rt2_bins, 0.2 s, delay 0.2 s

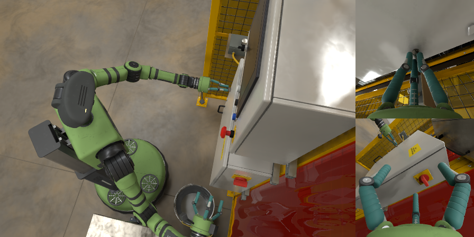R 320 -487 1058, 78 62 7, -7 -3 100, 102. L 715 -76 930, 71 -71 0, 1 0 -100, 12. Camera 182 -509 2163, 17 32 -93, 85 -53 -3

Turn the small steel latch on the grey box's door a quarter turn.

0 128 128 128 128 128 128 0 128 128 128 128 128 128 152
